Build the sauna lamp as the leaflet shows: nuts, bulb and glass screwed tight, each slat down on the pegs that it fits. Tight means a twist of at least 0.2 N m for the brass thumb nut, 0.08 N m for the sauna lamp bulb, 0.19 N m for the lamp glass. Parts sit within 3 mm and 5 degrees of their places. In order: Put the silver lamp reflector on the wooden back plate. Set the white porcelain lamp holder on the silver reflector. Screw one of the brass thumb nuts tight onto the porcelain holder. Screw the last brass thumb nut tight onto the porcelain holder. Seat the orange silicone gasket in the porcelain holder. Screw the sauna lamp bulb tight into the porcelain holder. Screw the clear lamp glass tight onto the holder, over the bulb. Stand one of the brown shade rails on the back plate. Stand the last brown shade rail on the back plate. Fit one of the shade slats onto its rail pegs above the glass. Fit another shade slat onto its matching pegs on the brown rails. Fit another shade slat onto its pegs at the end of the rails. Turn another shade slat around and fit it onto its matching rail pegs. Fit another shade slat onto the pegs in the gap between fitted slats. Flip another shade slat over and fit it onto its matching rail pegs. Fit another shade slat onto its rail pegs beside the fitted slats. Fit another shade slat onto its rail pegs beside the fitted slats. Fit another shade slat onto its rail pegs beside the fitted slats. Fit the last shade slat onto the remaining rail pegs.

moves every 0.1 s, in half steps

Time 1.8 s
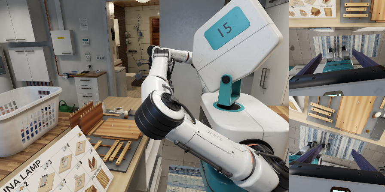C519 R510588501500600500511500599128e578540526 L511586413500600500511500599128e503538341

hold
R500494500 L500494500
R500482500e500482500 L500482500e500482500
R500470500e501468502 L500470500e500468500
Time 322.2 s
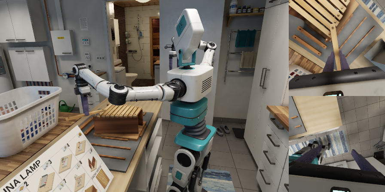C519 R563581660500600500560500580128e634533647 L408609504499600500559500419020e464565456

L538496610502442499500
L538500610502442499500
L538502610502442499500e480484556
L538500607502444499500
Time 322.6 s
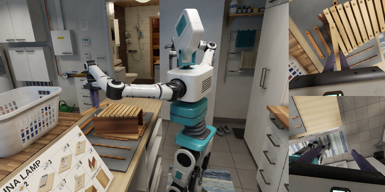C519 R563581660500600500560500580128e634533647 L417608528500600500588500452020e459562468

L533506594500450500500
L525516574500460500500
L513522543502476499500
L505524513
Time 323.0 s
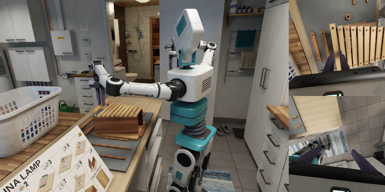C519 R563581660500600500560500580128e634533647 L421612542500600500597500475020e456562478

L501516502
hold
hold
hold
hold
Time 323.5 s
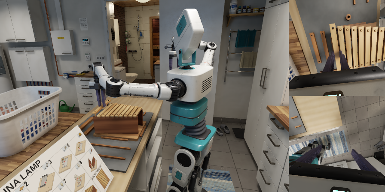C519 R563581660500600500560500580128e634533647 L422613542500600500597500475020e456562478

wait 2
L499500498
L499502496
L499508496
L500514500
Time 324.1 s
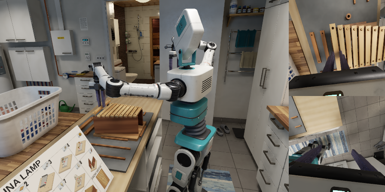C519 R563581660500600500560500580128e634533647 L421614541500600500597500475020e456563477

L500516500
L500514500
L500508500
hold
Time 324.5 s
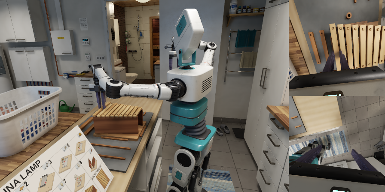C519 R563581660500600500560500580128e634533647 L421617541500600500597500475020e456564477

L500500500
hold
L500500500500500500514
L500500500500500500508
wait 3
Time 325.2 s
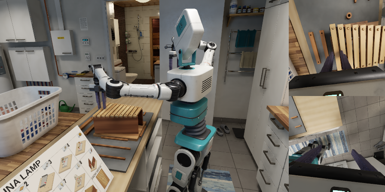C519 R563581660500600500560500580128e634533647 L421617541500600500597500475028e456564477

hold
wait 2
L500486500500500500507
L500470500500500500526
L501442502
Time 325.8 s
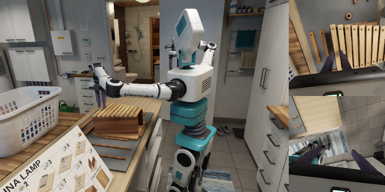C519 R563581660500600500560500580128e634533647 L421614541500600500597500475028e456563477

L500420500500500500540
L500408500500500500537e508450517
L501412502500500500522e514436517
L500434500e514444515
